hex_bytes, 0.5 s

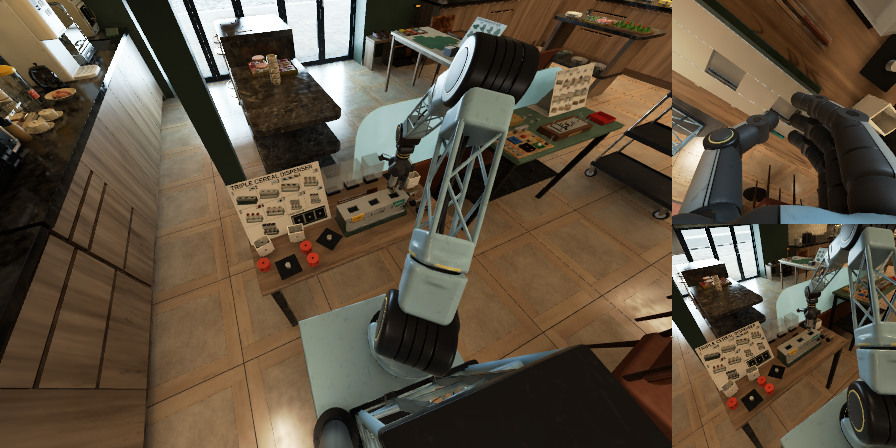R 281 767 797, 0 100 1, 53 -1 85, 14, tips 0 -20 176, 30 18 178, 0 18 178, -30 17 178. Base. Camera 937, 0 80 60, 100 0 0

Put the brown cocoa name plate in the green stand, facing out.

8F486A817863808C8DE80800800800800800800800800800800800800800800800
